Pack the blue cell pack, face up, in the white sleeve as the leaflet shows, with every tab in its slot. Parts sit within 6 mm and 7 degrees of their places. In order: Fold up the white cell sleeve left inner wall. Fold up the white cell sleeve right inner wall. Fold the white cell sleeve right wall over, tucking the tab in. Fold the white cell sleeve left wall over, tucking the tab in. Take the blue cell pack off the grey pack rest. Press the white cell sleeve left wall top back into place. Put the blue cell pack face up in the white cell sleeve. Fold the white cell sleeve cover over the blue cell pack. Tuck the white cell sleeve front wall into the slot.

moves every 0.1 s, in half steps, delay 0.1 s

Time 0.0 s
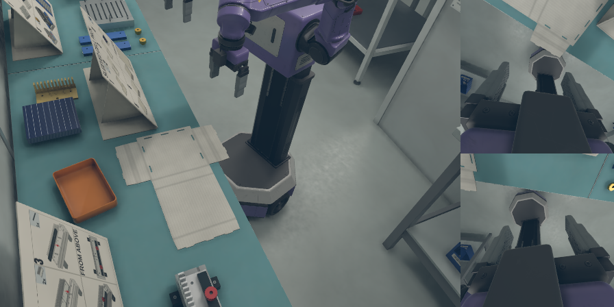C549 R469666552500600500433500574094e478609636 L512665459500600499433501574094e586604499

hold
R500496500 L500496500
R500484500e500484500 L500484500e500484500
R500468500e500468500 L500468500e500468500
R500450500e500452500 L500450500e500452500
R502438500e504446501 L502438500e500446502
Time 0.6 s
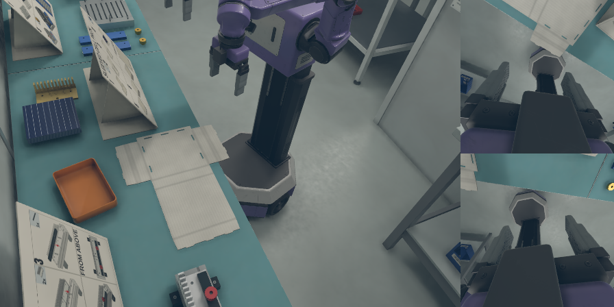C549 R469663552500600500433500574094e478605636 L512661459500600499433501574094e586600499

R502436500e504444499 L502436500e500446502
R500442500e502446500 L500442500e500448502
R500448500e500448500 L500448500e500448500
R500450500e500448500 L498450500e500448500
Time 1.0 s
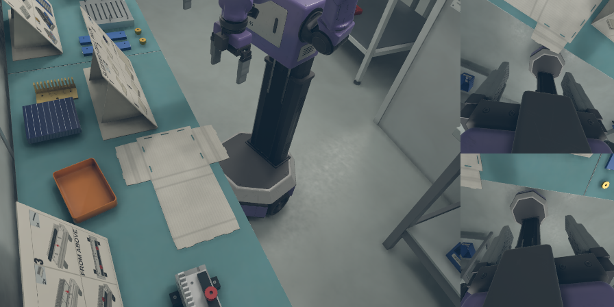C549 R469653552499600500433500574094e479598636 L512652459500600499433501574094e586593499

R500448500e500448500 L500448500e500448500
R500450500e500448500 L500450500e500448500
R500448500e500448500 L500448502e500448500
R500452500e498448500 L500452502e500448500
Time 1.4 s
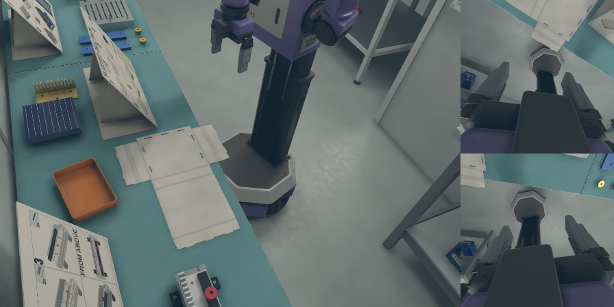C549 R469644552500600500433500574094e478586636 L512642459500600499433501574094e586582499

R500462500e496454501 L500462500e500450498
Le500468498
hold
hold
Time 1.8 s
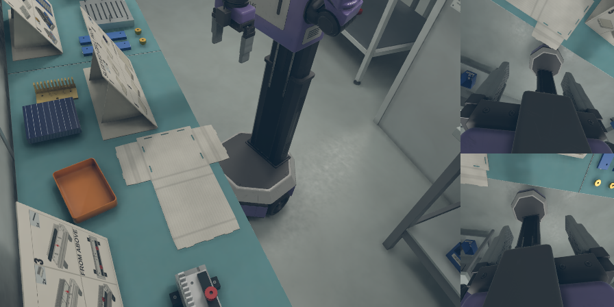C549 R469638552500600500433500574094e478581636 L512636459500600499433501574094e586576499

L500498500
hold
hold
hold
B500500503
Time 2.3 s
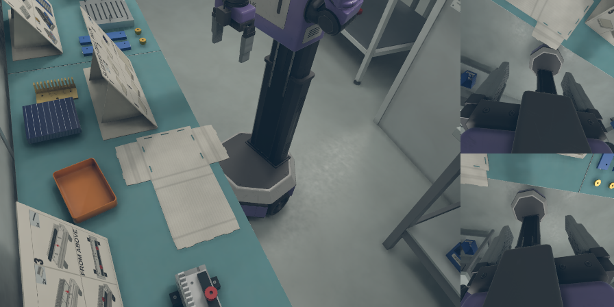C549 R469638552500600500433500574094e478580636 L512636459500600499433501574094e586576499

B500500512
B500500526
L502500498 B500500540
R505498497 L505500497 B500500551
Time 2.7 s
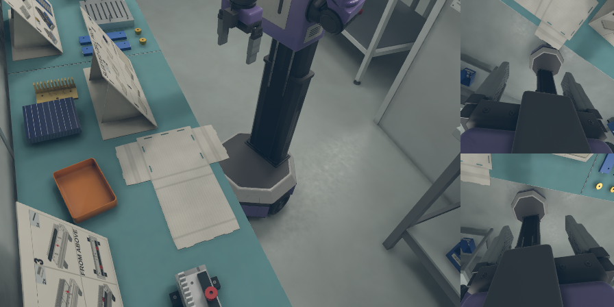C549 R471638546500600500428500570094e475580630 L520636456501600499428501569094e591576500

L507500497 B500500561
B500500569
R502500498 B500500574
L502500500 B500500576
